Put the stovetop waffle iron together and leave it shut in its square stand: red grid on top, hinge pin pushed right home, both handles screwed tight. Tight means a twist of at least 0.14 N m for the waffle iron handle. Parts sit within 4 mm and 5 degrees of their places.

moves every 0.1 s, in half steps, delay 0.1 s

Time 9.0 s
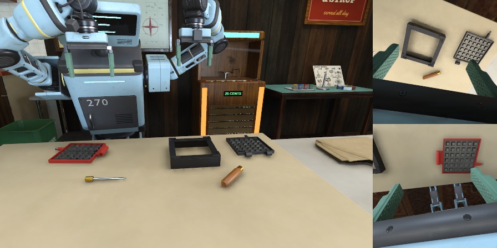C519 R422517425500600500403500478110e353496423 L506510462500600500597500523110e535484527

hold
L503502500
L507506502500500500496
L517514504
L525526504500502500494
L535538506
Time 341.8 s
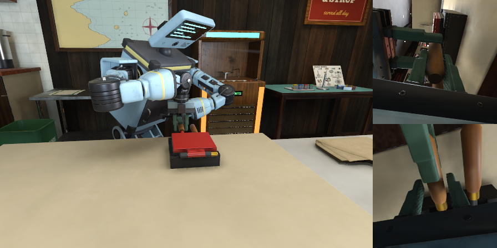C519 R493579468499600500600501510038e435530418 L493577472510500401514599501024e557556552

hold
hold
L500500500501500499514e496486490
hold
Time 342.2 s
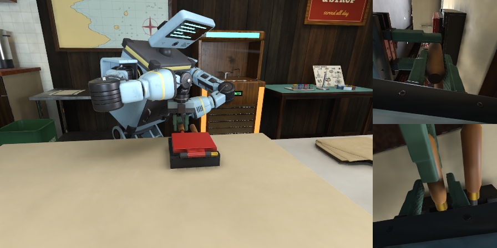C519 R493579468499600500600501510038e435530418 L493577472510500401518598502025e557551549

L499500499
hold
hold
L500500500496500538500e500504503
L500500500491500577500
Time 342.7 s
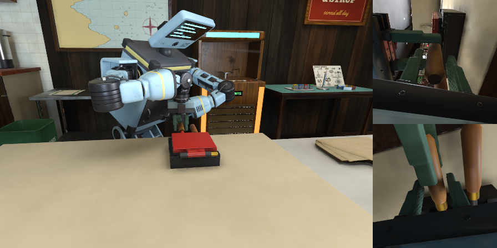C519 R493579468499600500600501510038e435530418 L493577472510500401518598502038e556550548

L500498500490498589500e508556536
L500500500492500590500
L500498500490500592500e497576551
L500500500490500589500
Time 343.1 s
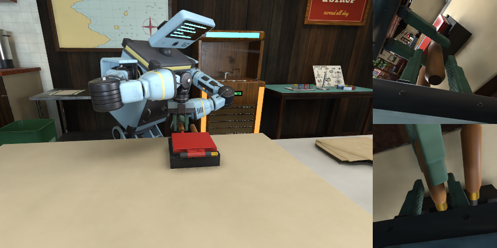C519 R493579468499600500600501510038e434530418 L493577472511501401456590496038e557560554

L500502500490500589500
L500502500490500589500
L499500501490500589500
L501500501491500583500
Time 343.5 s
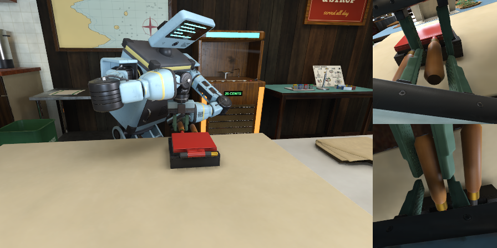C519 R493579468499600500600501510038e434530418 L493577472511501401409540491038e554576565

L500500500495500552500
L500500500499500517500
hold
L500502500499500499495
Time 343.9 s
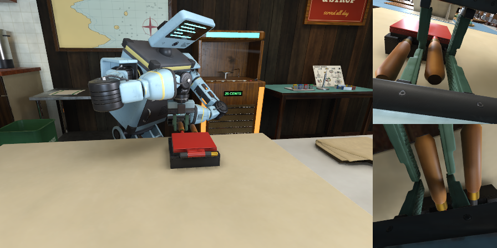C519 R493579468499600500600501510038e434530418 L493577472510501401401501490038e550583571

hold
L499502501500500500500
L499500501
hold
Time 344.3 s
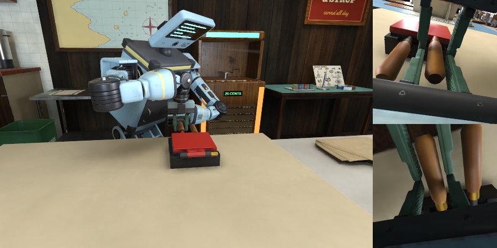C519 R493579468499600500600501510038e434530418 L493577472510501401401501490033e550583571

hold
L500500500500500500467
hold
hold
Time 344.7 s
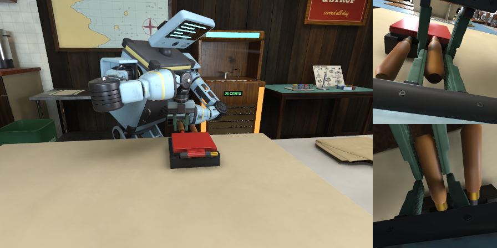C519 R493579468499600500600501510038e435530418 L493577472510501401401501490024e550583571

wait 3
L500500500500500494500
L500500500502500487500
L500500500502500485500
L500500500501500486500
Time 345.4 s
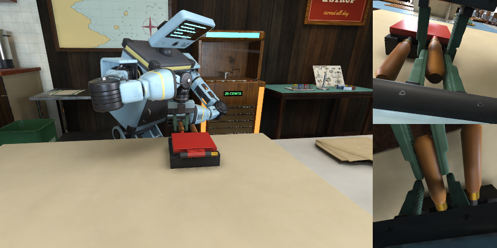C519 R493579468499600500600501510038e435530418 L493577472510501401401505490024e550583571

L500500500501500489500
L500500500500500500500
hold
hold
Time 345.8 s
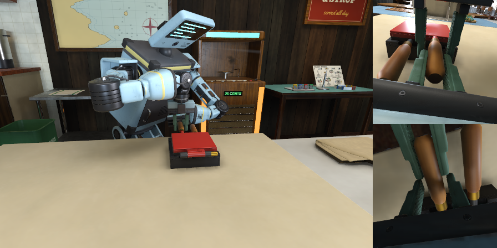C519 R493579468499600500600501510038e435530418 L493577472510501401401511490024e551582570

L500500500500500503500
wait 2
L500500500500500500500
L499500501
L497502500500500497500
L497502500500500494500
L497502500500500494500
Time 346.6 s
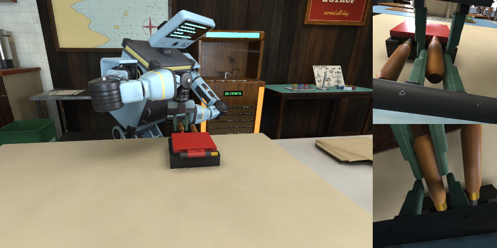C519 R493579468499600500600501510038e435530418 L493577472511501401401511489024e550582570

L500500500500500494500
L499500501500500494500
L499500501500500494500
hold
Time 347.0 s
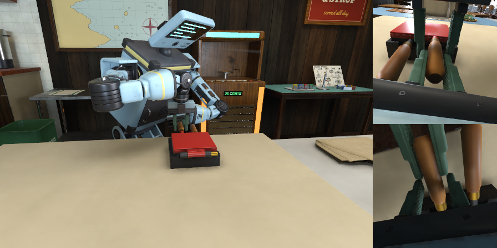C519 R493579468499600500600501510038e434530418 L493577472511501401402514489024e551582569

hold
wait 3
L499500501500500497516
hold
hold
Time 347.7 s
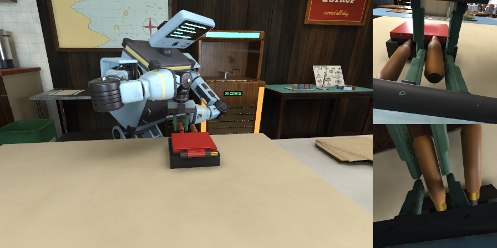C519 R493579468499600500600501510038e435530418 L492577472511501401402515489038e551582569

hold
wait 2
R500496500 L500500503
R500490500 L500500506
R500480500 L499498511
